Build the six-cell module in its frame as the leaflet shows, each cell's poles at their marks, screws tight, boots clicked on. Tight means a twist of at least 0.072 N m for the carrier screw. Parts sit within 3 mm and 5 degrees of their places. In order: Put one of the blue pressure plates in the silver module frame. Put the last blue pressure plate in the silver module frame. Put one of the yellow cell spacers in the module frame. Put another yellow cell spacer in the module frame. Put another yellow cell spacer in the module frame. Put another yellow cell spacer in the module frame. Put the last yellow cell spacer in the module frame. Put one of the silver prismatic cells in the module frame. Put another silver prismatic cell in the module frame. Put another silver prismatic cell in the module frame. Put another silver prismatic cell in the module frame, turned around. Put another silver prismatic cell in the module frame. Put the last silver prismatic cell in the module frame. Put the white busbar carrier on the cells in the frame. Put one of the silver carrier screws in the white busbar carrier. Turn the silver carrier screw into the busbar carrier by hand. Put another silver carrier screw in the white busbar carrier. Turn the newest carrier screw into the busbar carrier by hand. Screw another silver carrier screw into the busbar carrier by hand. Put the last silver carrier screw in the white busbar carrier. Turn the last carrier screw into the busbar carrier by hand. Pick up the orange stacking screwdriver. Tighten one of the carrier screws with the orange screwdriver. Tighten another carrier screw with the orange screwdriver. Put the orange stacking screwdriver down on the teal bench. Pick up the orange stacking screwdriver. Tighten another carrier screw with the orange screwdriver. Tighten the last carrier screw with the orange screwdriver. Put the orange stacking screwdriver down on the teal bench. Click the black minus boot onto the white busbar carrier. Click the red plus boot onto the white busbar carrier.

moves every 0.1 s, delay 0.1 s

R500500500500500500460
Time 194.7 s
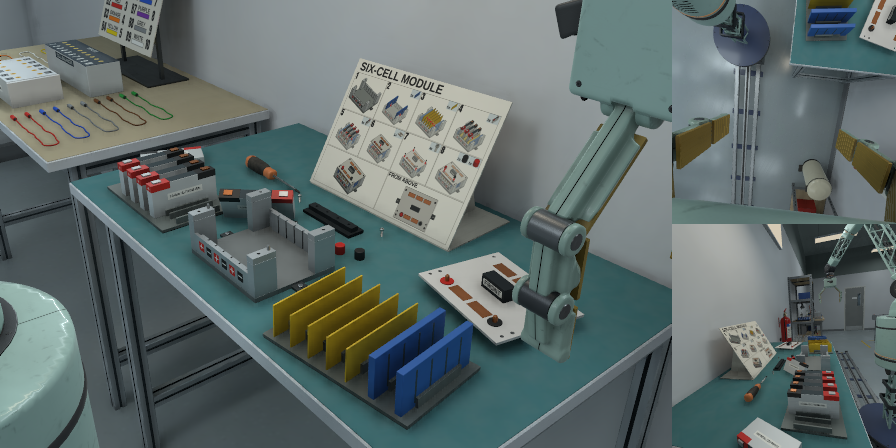C528 R556573360500600500580500560176e465416378

R498500506500503500460
R495499515500507500460
R490498530500512500500
R486497544500518500460
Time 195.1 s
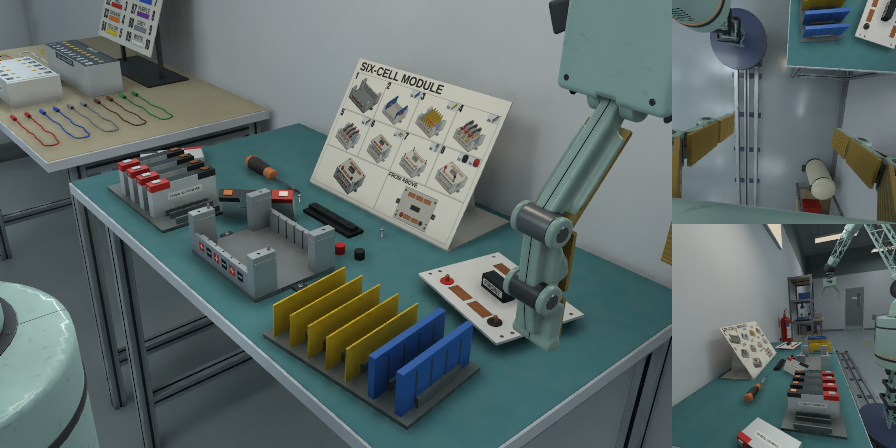C528 R554573366500600500585500552151e463415381

R484497554500523500460
R482497558500525500460
R481496558501525500460
R481496559502525501460
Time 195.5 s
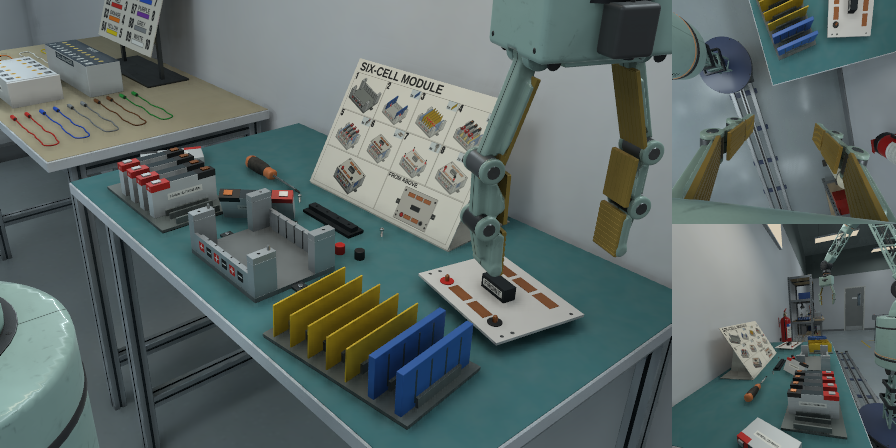C528 R547572390501600498598499519093e455411392

R482497559503525501460
R482498559503525501460
R481497559503525501472
R481496559502525501500
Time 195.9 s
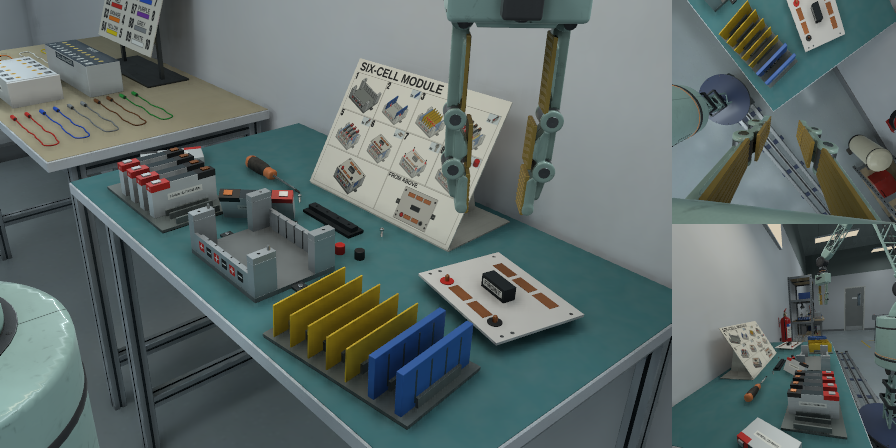C528 R539570415501600498598499481037e449409401

R482497559502525501500
R482497559503525501500
R483497556503524500500
R484497551503522501500
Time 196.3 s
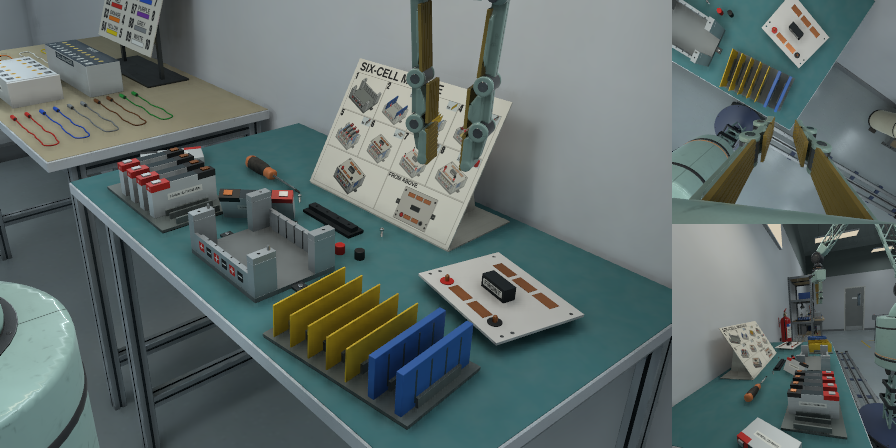C528 R531569439501600497585498447036e445409410

R487498540503517501500
R492499528503512501500
R495499516503507501500
hold
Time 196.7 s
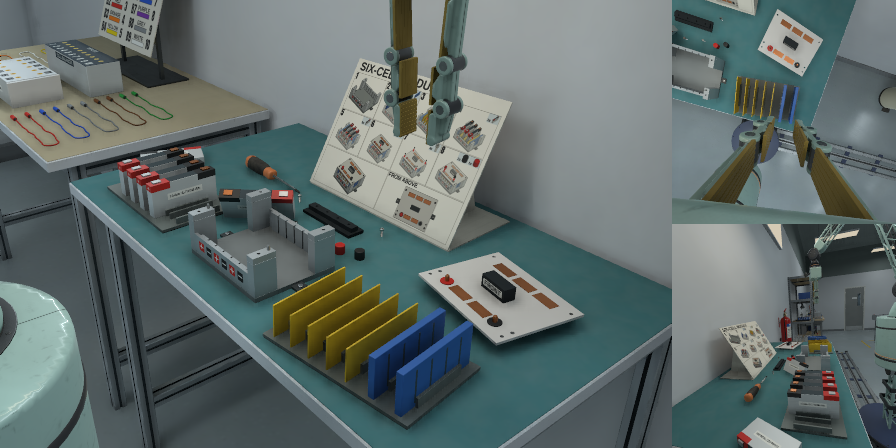C528 R527568452501600498573498431036e443409415

hold
hold
hold
R500501500
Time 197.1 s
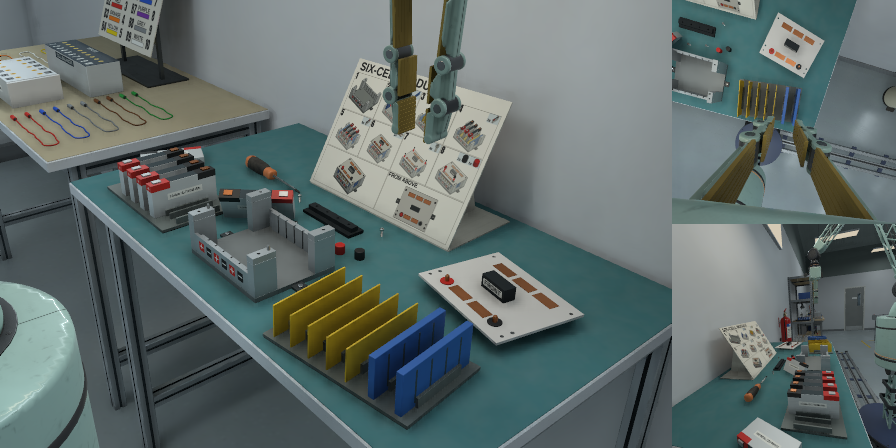C528 R527568452500600499573500431036e444409414

R500503500
R500508500e500508499
R500513500e499514499
R500518500e499519499
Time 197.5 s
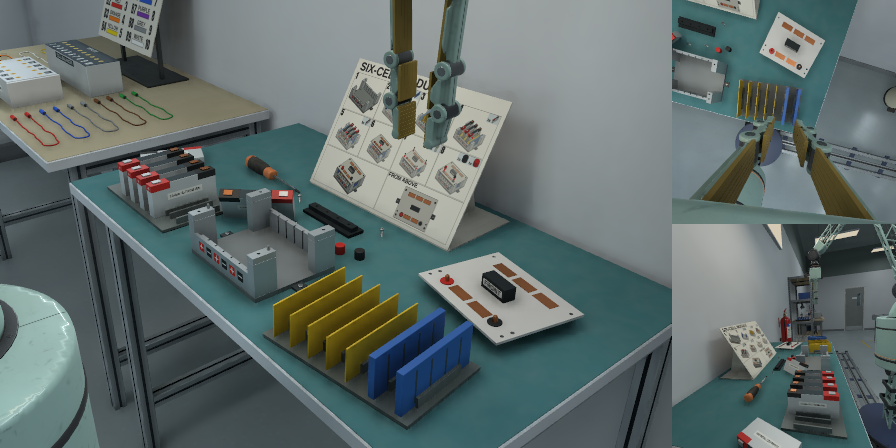C528 R527571452500600500573500431036e444412414

R501521501e500520500
R500526500e503523501
R500526500e502522501
R500523500e500521500
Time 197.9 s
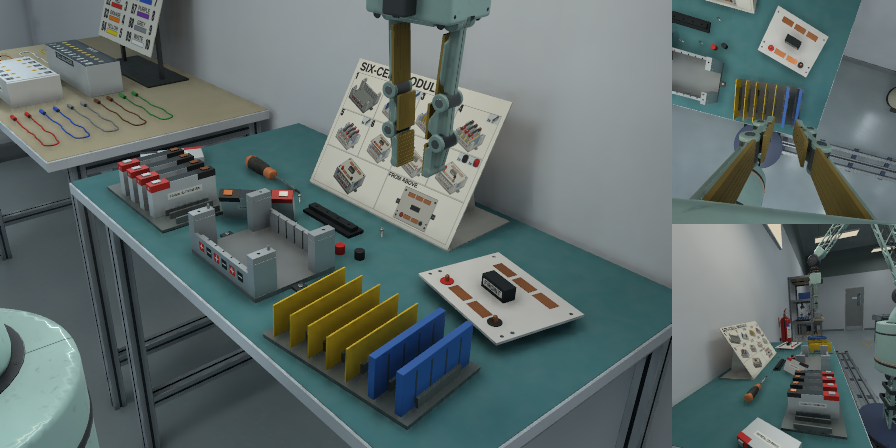C528 R527582452500600500573500431036e445421415

R500522500e500521500
R499520500e499521499
R500521500e499521499
R500521500e499521499
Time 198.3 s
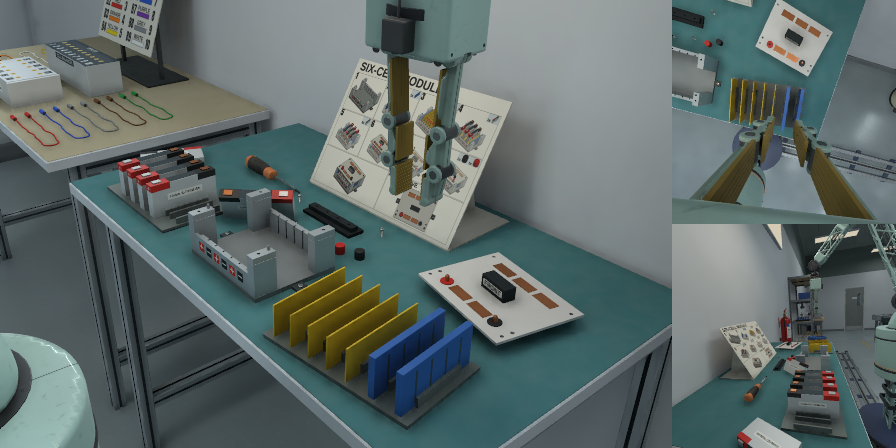C528 R527591452500600500573500431036e445430415

R500522500e500521500
R500521500e500521500
R500519500e499521499
R500520500e499521499
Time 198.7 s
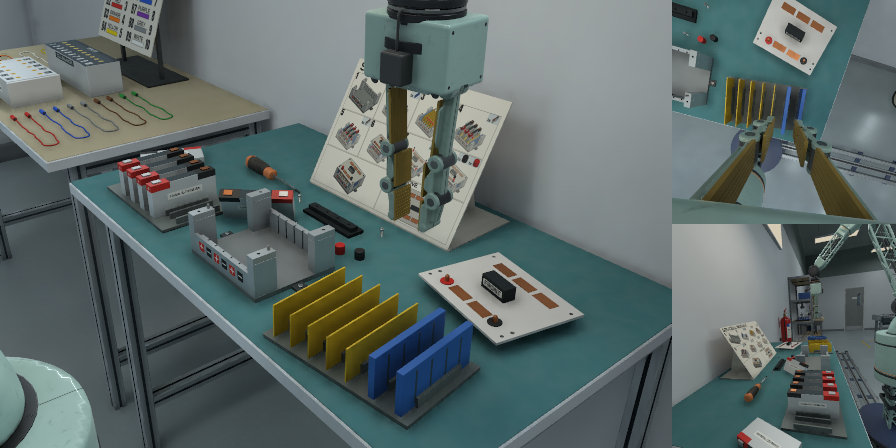C528 R527600452500600500573500431036e445439415

R500521500e500521500
R500522500e500521500
R500522500e500521500
R500520500e499521499
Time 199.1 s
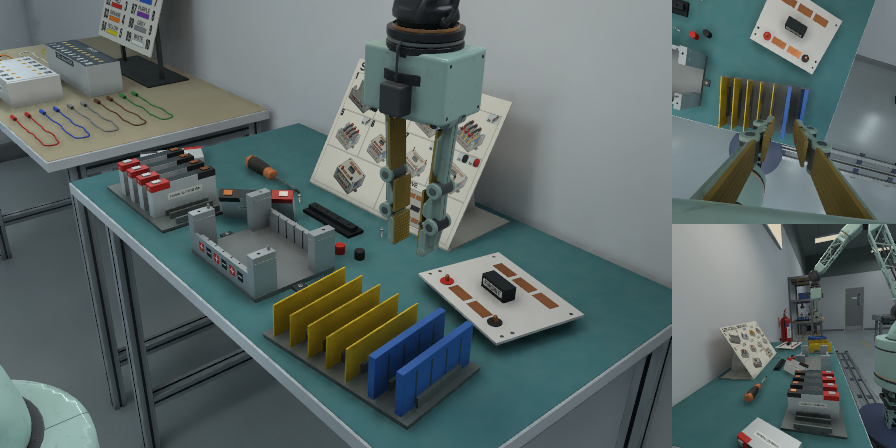C528 R527609452500600500573500431036e445448415

R500520500e499521499
R500521500e500521500
R500522500e500521500
R500522500e500521500
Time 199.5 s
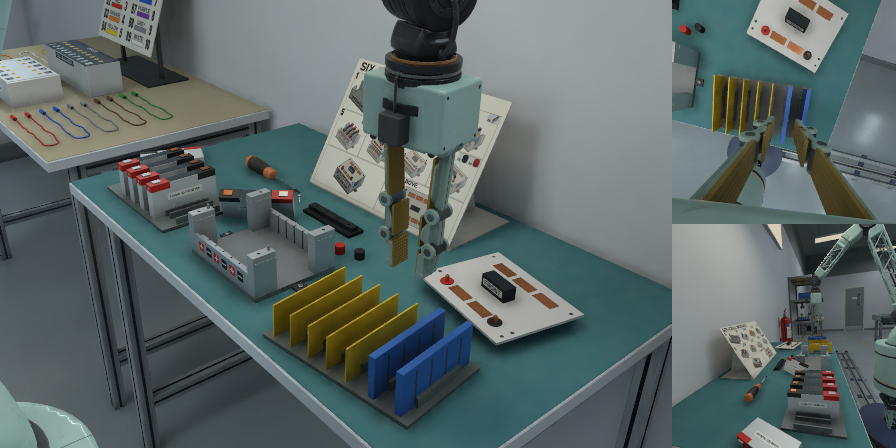C528 R527618452500600500573500431036e445457415

R500519500e498520499
R500515500e496519498
R500509500e496514498
R500504500
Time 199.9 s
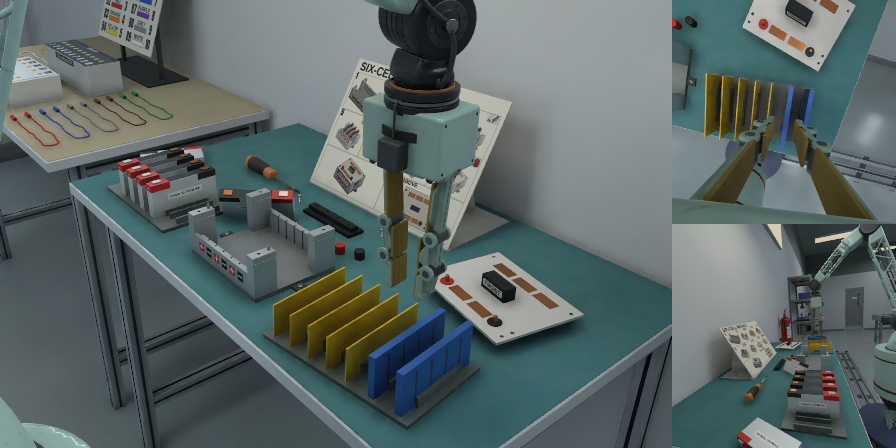C528 R527624452500600500573500431036e444465414

hold
hold
hold
hold
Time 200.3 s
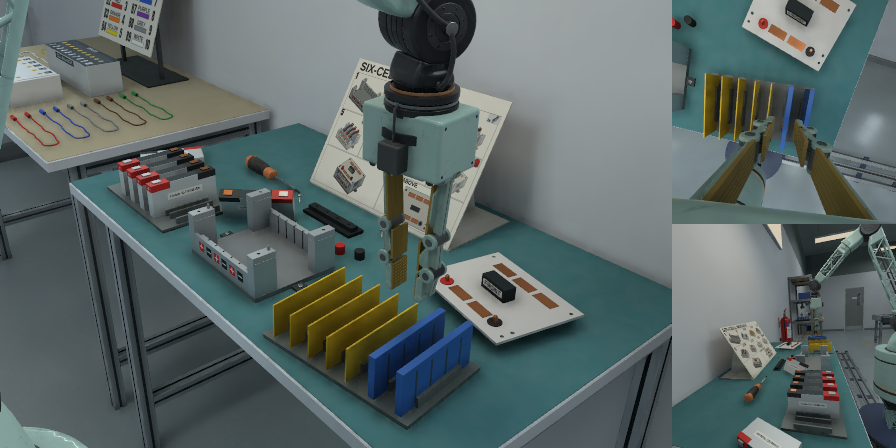C528 R527624452500600500573500431036e444465414

R500508499
R500517498
R501529496
R501535495501501500500
R501536496
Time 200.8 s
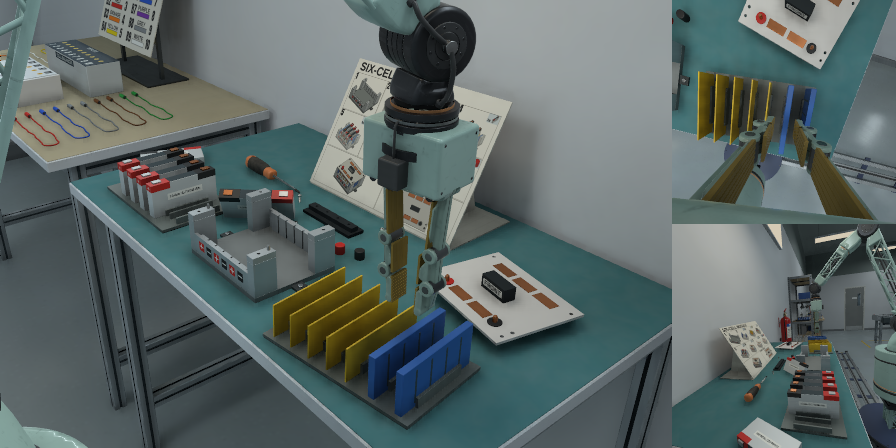C528 R527633451499600500573500431036e451468417

R501531498
R500522499
R500514500
R499506500
